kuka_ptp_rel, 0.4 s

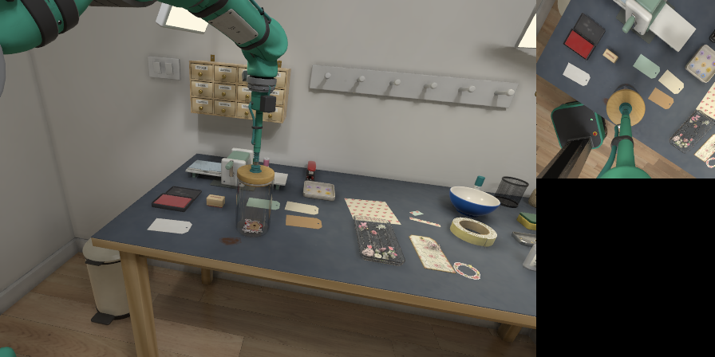R joints 61 42 8 56 -26 89 -87, 398 -599 181, 0 0 -100, 0 -100 0, 0. Torso joints 505. Camera -168 -208 468, 72 -56 -41, -58 -81 8

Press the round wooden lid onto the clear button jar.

PTP_REL {A1 -0.01, A2 0.00, A3 0.93, A4 0.70, A5 0.87, A6 -2.23, A7 0.91}
